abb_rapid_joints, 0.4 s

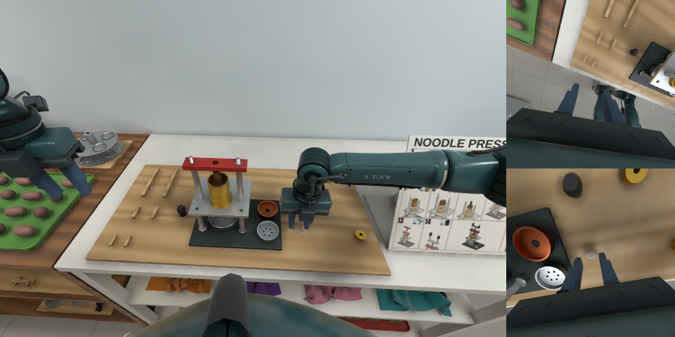R joints 77 42 -98 108 -104 78 -104, 411 -158 46, 0 0 -100, -13 -99 0, 31. L joints 113 68 -104 114 100 -93 47, 401 311 243, 1 0 -100, 3 -100 0, 42. Torso joints 405. Base. Camera 112 -7 538, 73 -7 -68, -9 -100 0
T_ROB_R: MoveAbsJ [77.3,42.1,-98.0,108.3,-104.4,77.7,-103.8], vmax, fine, tool0;
T_ROB_R: g_MoveTo 30.5;
T_ROB_L: MoveAbsJ [113.3,67.9,-103.9,114.0,100.5,-93.4,47.0], vmax, fine, tool0;
T_ROB_L: g_MoveTo 41.9;
Set_torso [404.6];
Set_base [0.0,0.0,0.0];

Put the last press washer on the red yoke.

T_ROB_R: MoveAbsJ [76.1,41.9,-98.6,107.9,-106.2,76.4,-103.5], vmax, fine, tool0;
Set_base [0.0,0.1,0.0];
